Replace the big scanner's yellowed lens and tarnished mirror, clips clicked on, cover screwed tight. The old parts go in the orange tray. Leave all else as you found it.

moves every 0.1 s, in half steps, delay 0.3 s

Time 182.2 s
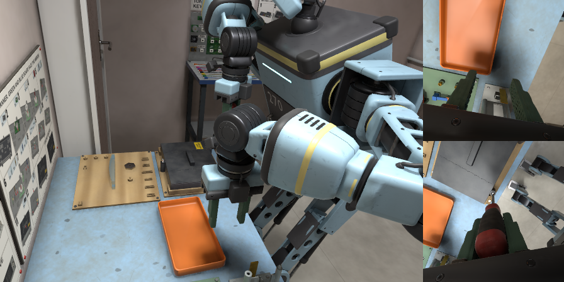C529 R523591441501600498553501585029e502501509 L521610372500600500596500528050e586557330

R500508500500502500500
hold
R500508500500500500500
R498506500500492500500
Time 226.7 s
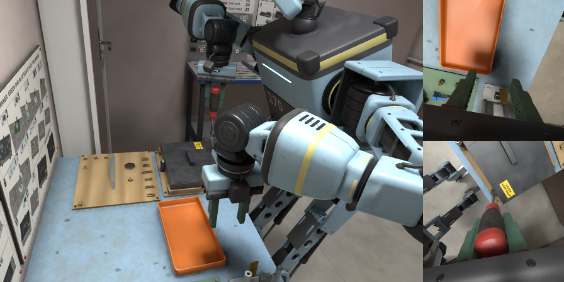C529 R513591476501600501400501495029e482525546 L521610372500600500596500528050e586557330

R498506500502376500500e491528494
R498506500502378500500
R500506500502376502500
R502506500502376502500e492526491
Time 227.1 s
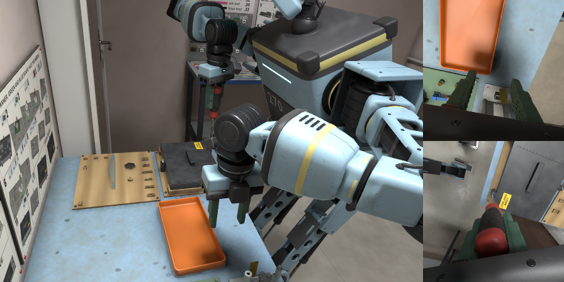C529 R512591475499600501442501419029e480531545 L521611372500600500596500528050e586558330

R502506500502378502500
R502506502502376502500
R500506502502376502500e493528497
R500504502502384502500
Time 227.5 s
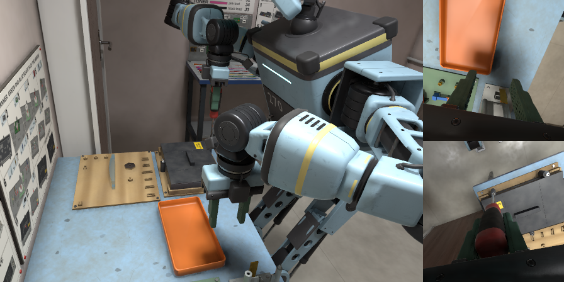C529 R513591474498600500526500404029e478536544 L521610372500600500596500528050e586557330

R500496502502428502500
R500488502502480500500
R498488502504544499500e504480497
R496494501502594500500e507468503
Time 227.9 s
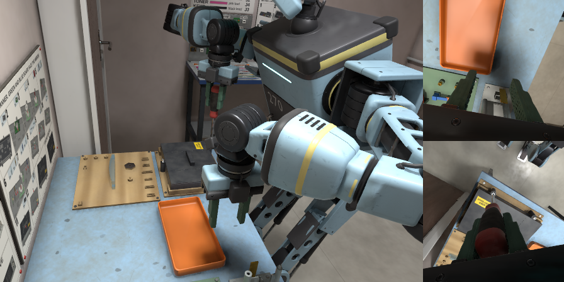C529 R513591474498600498591501459029e477541543 L521610372500600500596500528050e586557330

R496498501500614500500
R498498502498620500500
R498500502500622498500e508476507
R498500502500620498500
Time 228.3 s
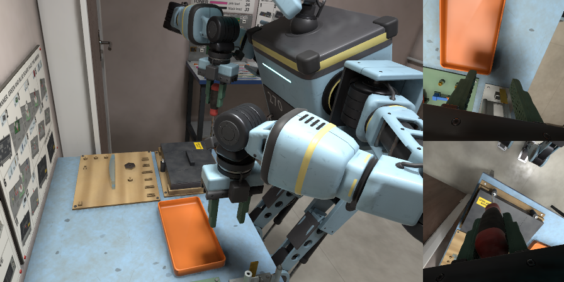C529 R513590475498600500579502439029e478538543 L521610372500600500596500528050e586557330

R498498502500620498500e511470506
R500498502500620500500
R500500502500620500500
R500500502500620498500e512472508
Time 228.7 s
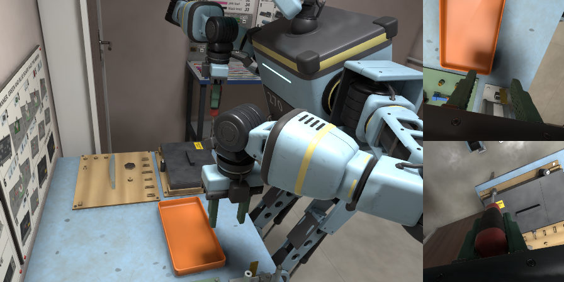C529 R512590475499600502502502400029e479533544 L521610372500600500596500528050e586557330

R502498502500622498500
R503498504500622500500
R502500502500618500500e515468505
R502500500500620498500
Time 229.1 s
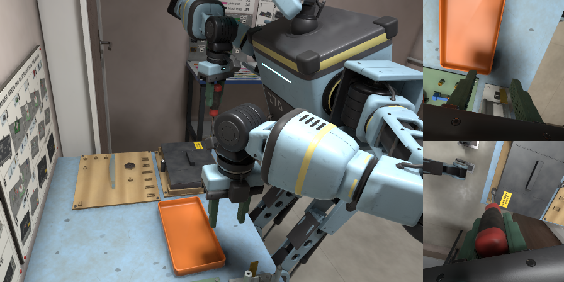C529 R512590475500600502424502435029e481527545 L521610372500600500596500528050e586557330

R504498499500620498500
R504498499500620500500e521462502
R504500499500622500500
R504500497500622498500
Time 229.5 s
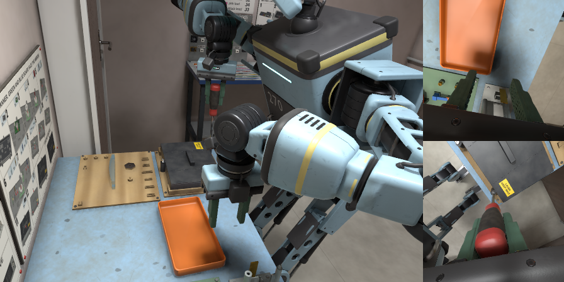C529 R513590476502600501402502520029e484520547 L521610372500600500596500528050e586557330

R504500497500620498500e524462497
R502500498500620498500
R501508496500618500500
R501516496500612498500e527462482
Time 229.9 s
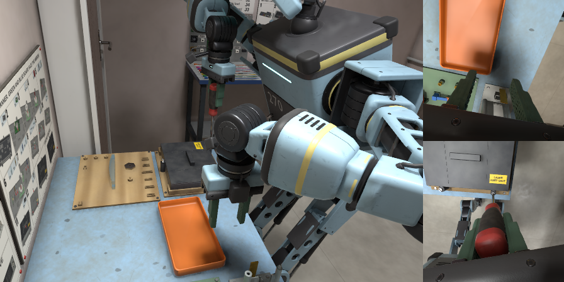C529 R514590476502600499454501589029e489513547 L521610372500600500596500528050e586557330

R500512498500572498500
R498504500500526500500
hold
hold
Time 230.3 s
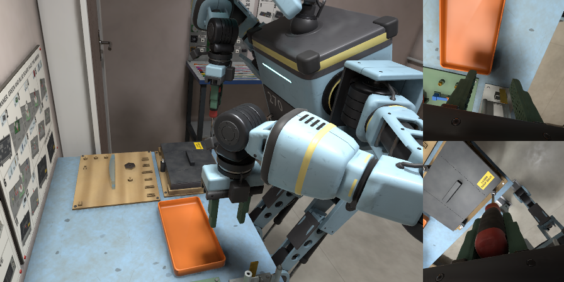C529 R514591475501600498539501592029e494504544 L521610372500600500596500528050e586557330

R500506502500448500500e467544507
R499506504500400502500
R497506505500380500500
R497506505500376500500
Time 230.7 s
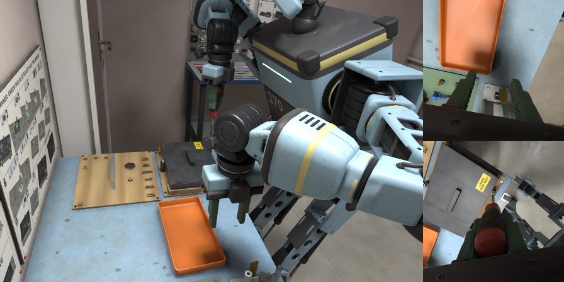C529 R514591475501600498549501587029e495503544 L521610372500600500596500528050e586557330

R498506502500378502500e478540501
R496506503500378502500
R496506503500376502500
R496506503500378502500e483534495
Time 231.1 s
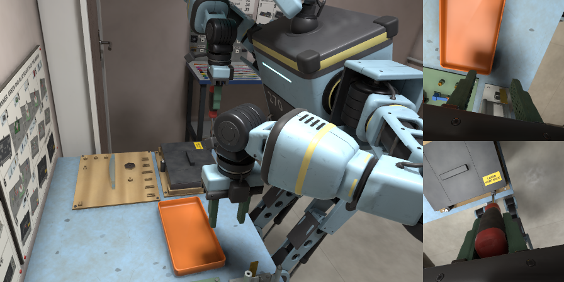C529 R514591476502600499472502596029e488514546 L521610372500600500596500528050e586557330

R496506501500376500500
R496506501500376500500e485532497
R496506501500376500500
R496506501500378500500
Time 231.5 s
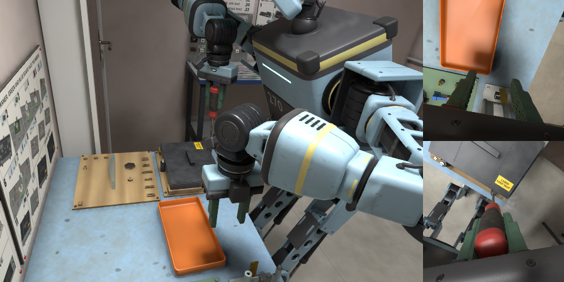C529 R513591476501600501408501539029e484521546 L521610372500600500596500528050e586557330

R498506500500376500500e487534497
R498506498502376502500
R500506498502376502500e488528492
R500506500502376500500
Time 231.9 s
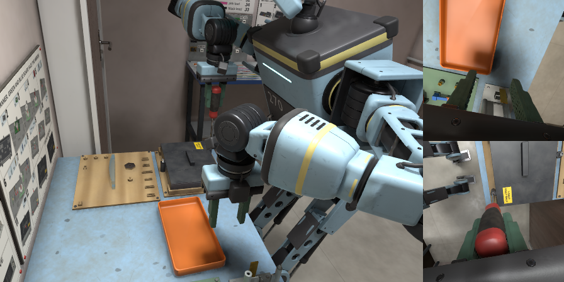C529 R513591476500600501412501453029e481528545 L521610372500600500596500528050e586557330

R500506500502376500500e489530496
R500506500502378500500
R502506500502378502500e492526493
R502506502502376502500
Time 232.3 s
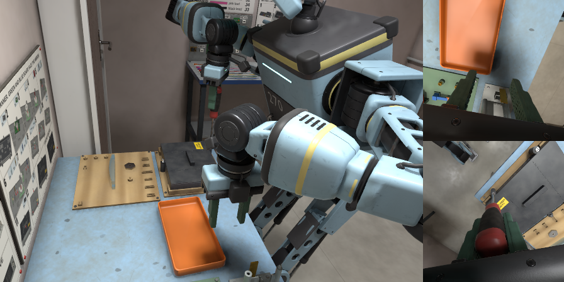C529 R512591475498600501483501402029e479533544 L521610372500600500596500528050e586557330

R502508502502376502500e493530495
R501506504502384500500e496526499
R501496504502426500500
R501488504504478499500
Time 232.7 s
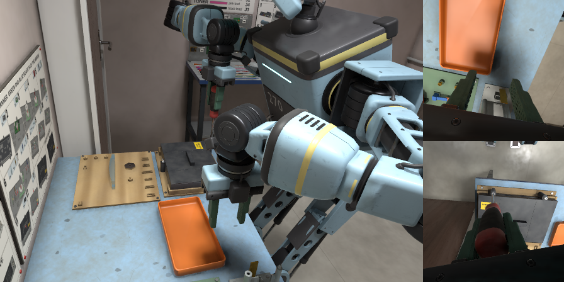C529 R513591474498600499565501424029e478538543 L521610372500600500596500528050e586557330

R498488502504542499500
R496494499500594500500e506474501
R496498501500616500500
R498498502500620498500
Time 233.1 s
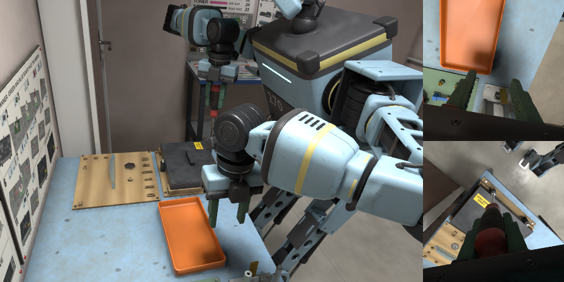C529 R513590475499600499595501468029e477541543 L521610372500600500596500528050e586557330

R498498502500622498500e509470506
R498500502500622500500
R498500502500620500500
R500500502500620498500e510474508
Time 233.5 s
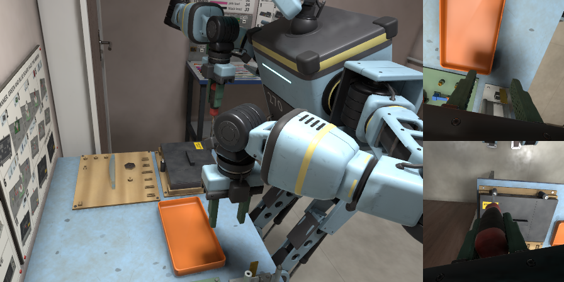C529 R513589475498600501545502411029e478536543 L521610372500600500596500528050e586557330

R500498502500620498500
R500498502500620500500
R502498502500622500500e512468510
R502500502500620500500
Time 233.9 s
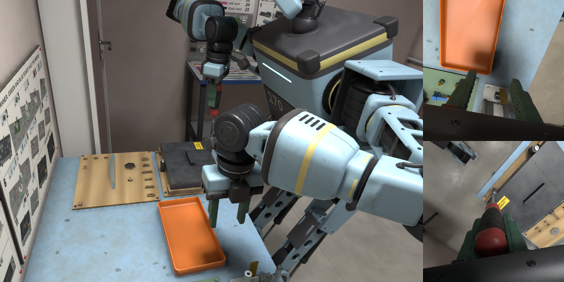C529 R512590475500600502458502409029e480530545 L521610372500600500596500528050e586557330

R502500502500620500500e516466507
R504500501500620498500
R504498499500622498500
R504498499500620500500e521462502
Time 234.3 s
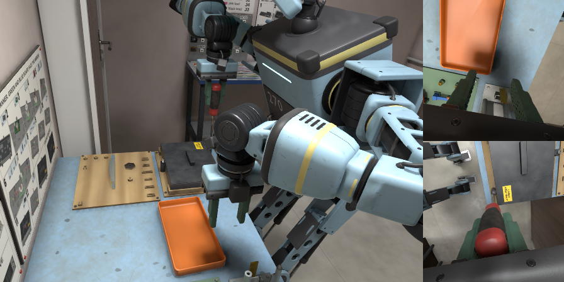C529 R513589476501600502403501476029e483523546 L521610372500600500596500528050e586557330

R504500499500620500500
R502500498500620498500
R502500498500620498500e526460497
R502500498500618498500
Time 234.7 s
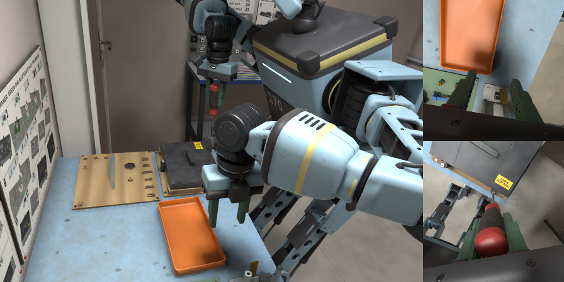C529 R513589476502600501420501561029e487516547 L521610372500600500596500528050e586557330

R501508496500618500500
R501518496500614498500
R500514498500570500500e518476486
R500508500500526500500e509488494
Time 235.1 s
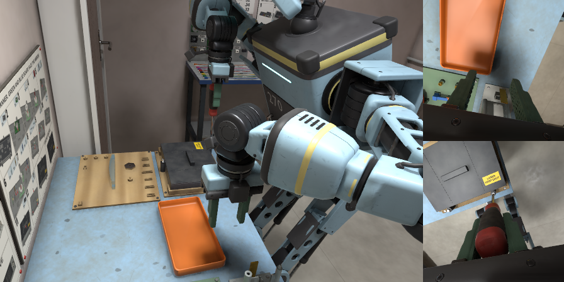C529 R514590475502600499497501600029e492508546 L521610372500600500596500528050e586557330

hold
hold
R498506502500448500500e455560511
R499506504500398500500e438588517
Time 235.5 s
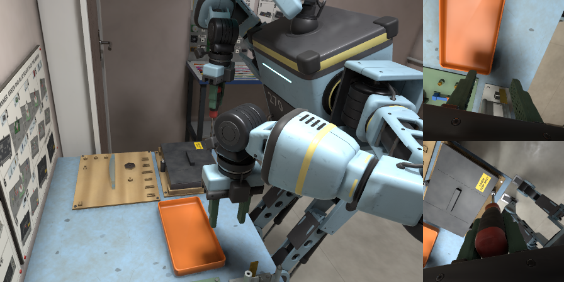C529 R514591475500600498549501587029e496503544 L521610372500600500596500528050e586557330

R497506505500380500500
R497506505500378500500
R498506502500378502500
R496506503502376502500e480536500
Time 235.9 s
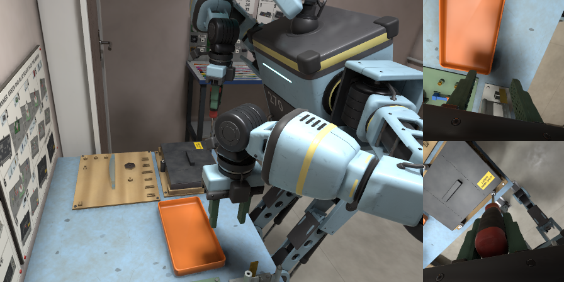C529 R514591475500600499516501599029e489511546 L521610372500600500596500528050e586557330

R496506503502376500500
R496506503500378500500e484534501
R496506503500376500500
R496506503502378500500
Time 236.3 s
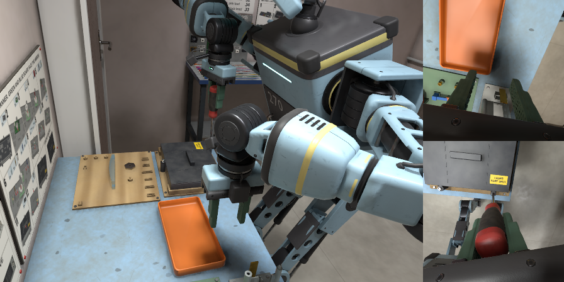C529 R514591476501600500433501575029e484520546 L521610372500600500596500528050e586557330

R496506501502376502500e486532493
R496506501502376502500
R498506500502376500500e490526492
R498506500502378500500
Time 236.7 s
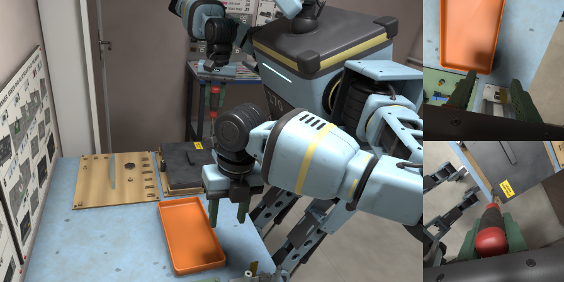C529 R513591476501600501400501495029e481527546 L521610372500600500596500528050e586557330

R498506500502378502500
R498506500502378502500e491528494
R500506500502382502500e495512497
R500506500502386502500
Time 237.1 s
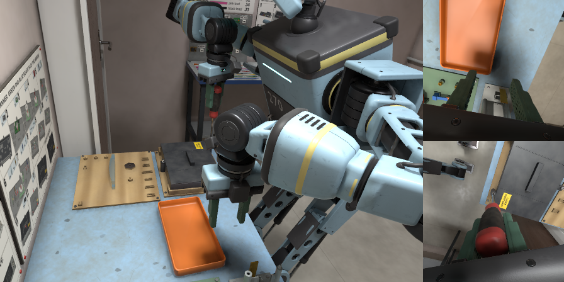C529 R512591475499600501442501419029e479532545 L521610372500600500596500528050e586557330

R500506502502384502500e495520495
R500506502502380502500
R500506502502378502500e495524495
R502506502502380502500
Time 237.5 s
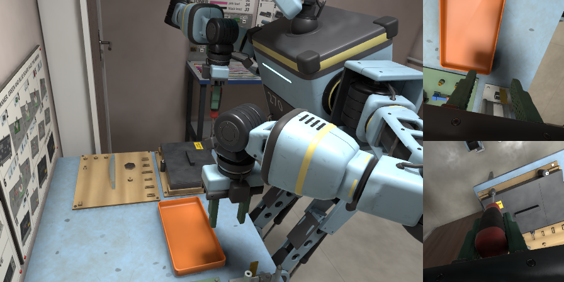C529 R513591474498600500524500403029e478536544 L521610372500600500596500528050e586557330

R500498502502418502500
R500490502
R498488502504530499500
R498494502502586500500e506472501
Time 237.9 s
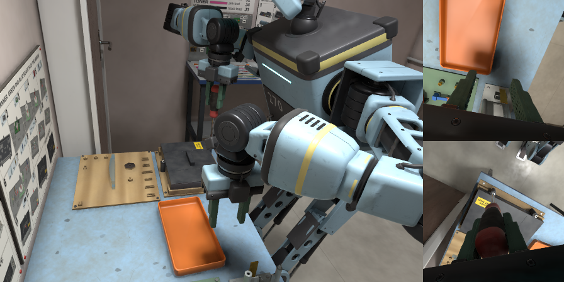C529 R513591474498600498590501456029e477541543 L521610372500600500596500528050e586557330

R498498500500614500500
R496498501500620500500e506472507
R496500503500616498500
R498500502500612498500
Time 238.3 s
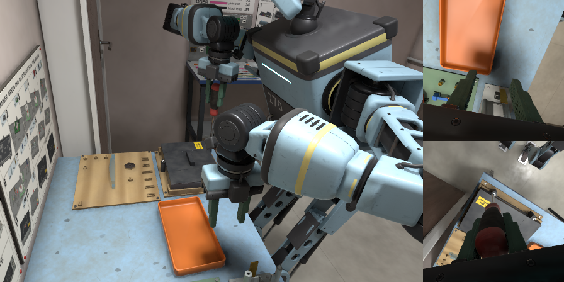C529 R513589475498600500582501443029e477539543 L521610372500600500596500528050e586557330

R500500502500612498500
R500498502500616500500
R500498502500620500500
R500498502500620500500e510472508
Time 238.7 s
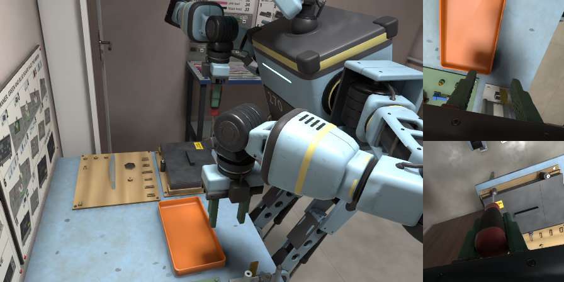C529 R512589475499600502509502400029e479534544 L521610372500600500596500528050e586557330

R501500504500620498500
R502500502500620500500e512470508
R502500502500620500500
R504498501500618500500e514468507
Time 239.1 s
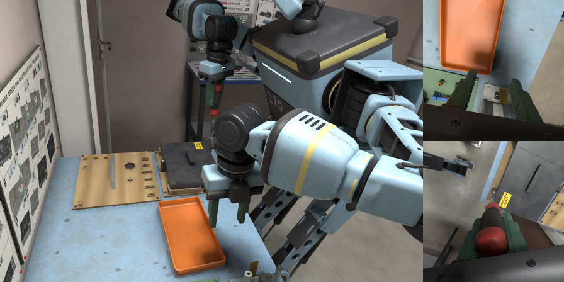C529 R512589475500600502429502430029e480529545 L521610372500600500596500528050e586557330

R504498501500622498500
R502500500500622498500e517466505
R502500498500620498500
R504498497500620500500
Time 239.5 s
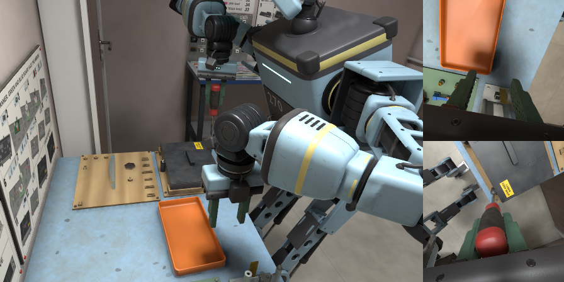C529 R513589476501600502401501510029e483523546 L521610372500600500596500528050e586557330

R504500497500620500500e522460497
R502500498500620498500
R502504498500620498500
R502514498500620498500e526462486
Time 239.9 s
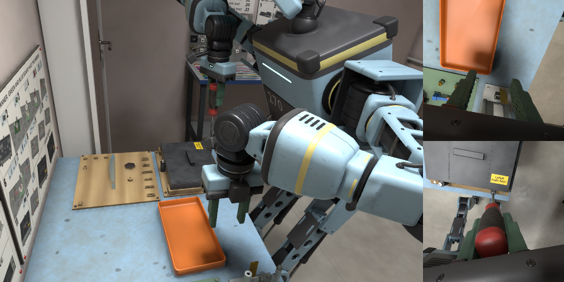C529 R514589476502600500446501584029e487516547 L521610372500600500596500528050e586557330

R500514498500590500500
R500506498500542500500
hold
hold
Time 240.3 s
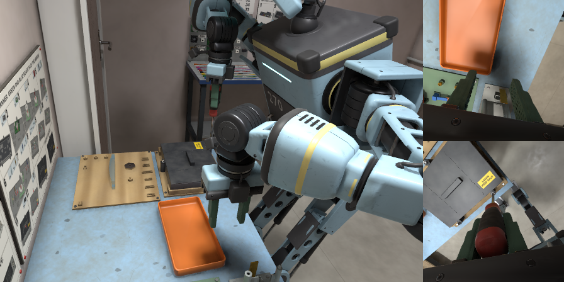C529 R514591475501600498532501595029e492508546 L521610372500600500596500528050e586557330

R498506502500450500500
R498506502500400502500
R499506504500378502500e473542506
R497506505500378500500
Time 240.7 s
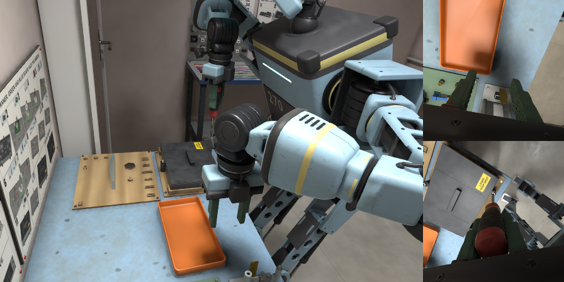C529 R514591475500600498549501587029e493506545 L521610372500600500596500528050e586557330

R496506503500378500500
R496506503500378502500e479538498
R496506503500376502500
R496506503500374502500
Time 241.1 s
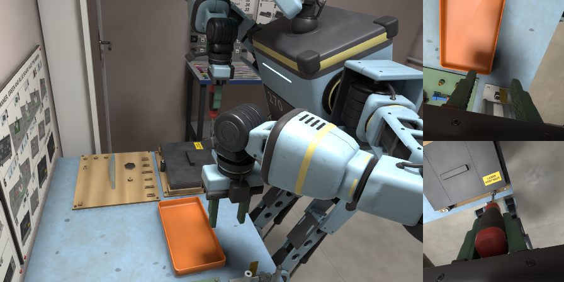C529 R514591476501600499472501596029e488514547 L521610372500600500596500528050e586557330

R496506501500376502500e483534497
R496506501502376500500
R496506501502378500500e486532493
R496506501500378500500
